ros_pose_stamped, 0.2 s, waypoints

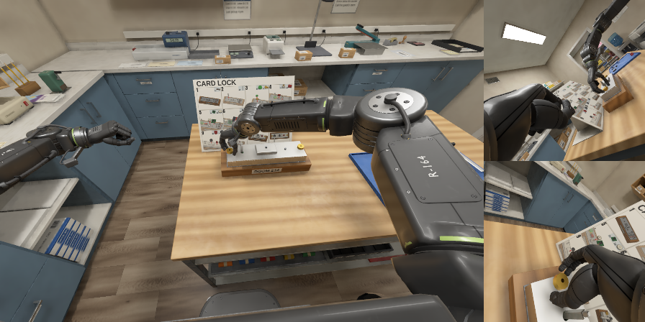R 600 1 95, -2 -1 -100, 75 66 -3, 35, tips 12 16 105, 20 63 105, 6 63 105, -8 34 55, -18 33 50. L 597 321 171, 29 -62 -73, -24 69 -68, 0, tips 29 -54 85, 17 -35 54, 4 -34 54, -8 -32 49, -19 -32 46. Base. Head -5 48. Camera 133 -5 551, 66 -6 -75, -9 -100 0
right_pose: {position: {x: 0.5995, y: 0.0012, z: 0.0951}, orientation: {x: -0.415, y: -0.910, z: 0.012, w: 0.008}}
right_gripper: {position: 0.0346}
right_thumb: {thumb_x: 0.0121, thumb_y: 0.0156, thumb_z: 0.1045}
right_index: {index_x: 0.0201, index_y: 0.0626, index_z: 0.1052}
right_middle: {middle_x: 0.0056, middle_y: 0.0631, middle_z: 0.1050}
right_ring: {ring_x: -0.0084, ring_y: 0.0341, ring_z: 0.0552}
right_little: {little_x: -0.0181, little_y: 0.0328, little_z: 0.0501}
left_pose: {position: {x: 0.5974, y: 0.3210, z: 0.1706}, orientation: {x: -0.169, y: 0.915, z: -0.355, w: 0.094}}
left_gripper: {position: 0.0000}
left_thumb: {thumb_x: 0.0294, thumb_y: -0.0545, thumb_z: 0.0855}
left_index: {index_x: 0.0169, index_y: -0.0347, index_z: 0.0536}
left_middle: {middle_x: 0.0044, middle_y: -0.0340, middle_z: 0.0537}
left_ring: {ring_x: -0.0082, ring_y: -0.0318, ring_z: 0.0492}
left_little: {little_x: -0.0187, little_y: -0.0317, little_z: 0.0460}
base: {forward: 0.0000, left: 0.0000, turn_left: 0.000}
head: {pan: -0.086, tilt: 0.838}

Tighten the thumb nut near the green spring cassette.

right_pose: {position: {x: 0.6018, y: 0.0013, z: 0.0962}, orientation: {x: -0.165, y: -0.986, z: 0.000, w: 0.005}}
right_thumb: {thumb_x: 0.0122, thumb_y: 0.0153, thumb_z: 0.1046}
right_index: {index_x: 0.0201, index_y: 0.0624, index_z: 0.1052}
right_middle: {middle_x: 0.0056, middle_y: 0.0634, middle_z: 0.1047}
right_little: {little_x: -0.0180, little_y: 0.0328, little_z: 0.0502}
left_pose: {position: {x: 0.5975, y: 0.3209, z: 0.1704}, orientation: {x: -0.169, y: 0.915, z: -0.355, w: 0.094}}
left_thumb: {thumb_x: 0.0290, thumb_y: -0.0552, thumb_z: 0.0854}
left_index: {index_x: 0.0169, index_y: -0.0347, index_z: 0.0534}
left_middle: {middle_x: 0.0044, middle_y: -0.0340, middle_z: 0.0536}
left_ring: {ring_x: -0.0084, ring_y: -0.0320, ring_z: 0.0497}
left_little: {little_x: -0.0183, little_y: -0.0312, little_z: 0.0459}
base: {forward: 0.0000, left: 0.0001, turn_left: 0.000}
